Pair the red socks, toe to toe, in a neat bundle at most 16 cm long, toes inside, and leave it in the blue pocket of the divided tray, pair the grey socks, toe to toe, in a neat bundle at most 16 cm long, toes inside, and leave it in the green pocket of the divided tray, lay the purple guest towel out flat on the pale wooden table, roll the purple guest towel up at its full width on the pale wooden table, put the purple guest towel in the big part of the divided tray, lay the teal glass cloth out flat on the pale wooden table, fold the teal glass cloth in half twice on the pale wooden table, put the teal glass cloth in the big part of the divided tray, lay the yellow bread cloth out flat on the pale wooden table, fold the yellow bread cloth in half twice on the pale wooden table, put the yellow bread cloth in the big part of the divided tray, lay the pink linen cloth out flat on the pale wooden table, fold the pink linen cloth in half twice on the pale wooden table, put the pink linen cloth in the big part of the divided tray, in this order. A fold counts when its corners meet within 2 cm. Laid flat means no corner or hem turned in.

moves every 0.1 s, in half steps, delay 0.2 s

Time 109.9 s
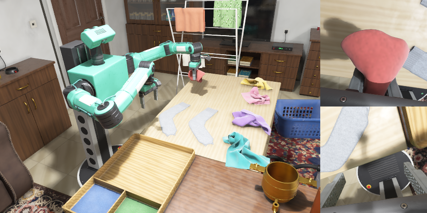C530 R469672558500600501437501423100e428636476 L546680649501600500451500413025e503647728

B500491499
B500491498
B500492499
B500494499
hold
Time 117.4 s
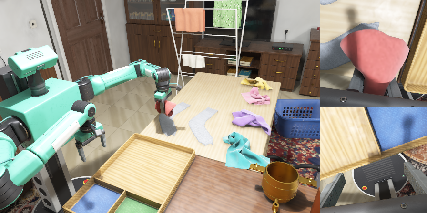C530 R408671452500600501437501422100e358634375 L486679544500600500449500414025e457647629

R452498402500494500500e396518461 L438498413
R453498406498496500500e399516468 L442496412500502500500
R454500410498496500500e401514476 L444500412
R455502414498494500500e404516482 L445504414
R458498419e414514488 L448502419498502500500
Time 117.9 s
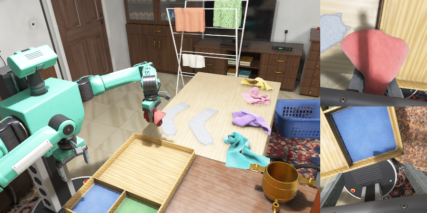C530 R397671426500600501441501419100e330639365 L471679521501600500448501414025e467645611

R461496422500496500500e419510493 L449502423
R462496426500496500500 L448504421498502500500
R463498432498494500500 L449504417500502500500
R468500437498494500500 L448502417500504500500
R471500439 L447500423
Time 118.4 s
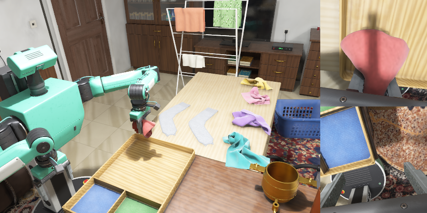C530 R386670406500600501445501417100e308643364 L458679499501600500447500415025e473644589

R472500445500496500500 L450502427
R471500451500494500500 L454504428e500488414
R476502456498494500500 L452504428498502500500e496486415
R479502459498496500500 L450502429
R482500463498496500500 L448500429498502500500
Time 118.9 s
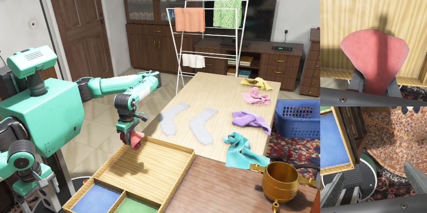C530 R379670392500600501449501414100e295646365 L445680479501600500446500416025e474642566

R481498467498496500500 L448502429500502500500
R484498475500496500500 L449502431500504500500
R485500479 L450504431
R488500482 L448508427498504500500
R488500484 L445514424e470494416
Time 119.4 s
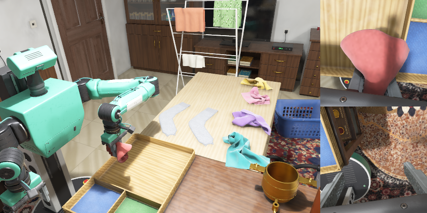C530 R375670383500600501452501412100e289646366 L432680460500600500444501417025e470641543

R489498486 L444522420
R489498488 L446528421498504500500
R490500490 L450532429
R492500493 L456532438498504500500
R495500495 L465530450
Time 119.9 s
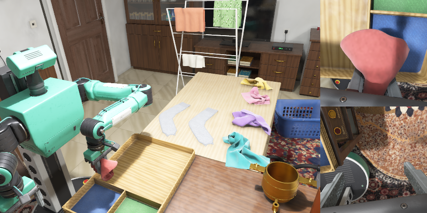C530 R372669379500600501452501412100e286646367 L418686440500600500442500419025e461642522

R497500497 L472530463500504498500
R500500498 L483532479
L492536490
L497540495e497514497
R498500502 L497542497498500500500e497516495
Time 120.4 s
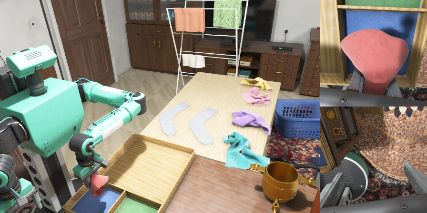C530 R372669377500600501452501412100e285646367 L412694431501600500440501420025e455646513

L495544495e497518497
L495546495
R498502502 L495552497
L500550500
L498542502
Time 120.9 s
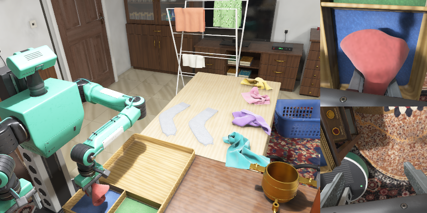C530 R372669377500600501452501412100e285647367 L411706429500600500440500420025e454652511

L498534502
L498518500
hold
hold
hold
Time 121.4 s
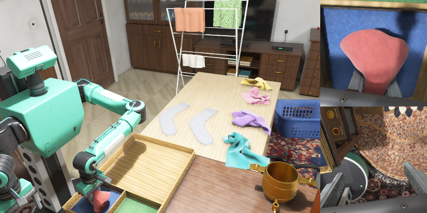C530 R372669377500600501452501412100e285647367 L411713429501600500440500420025e454656511

hold
L499502504
R499502504 L501504504
L501504504
R501502504
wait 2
L498506502
L499512504
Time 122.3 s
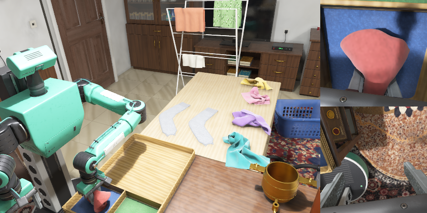C530 R372670377500600501452501412100e285647367 L411713429501600500440500420025e454656512

L498514502
L498512502
hold
hold
hold
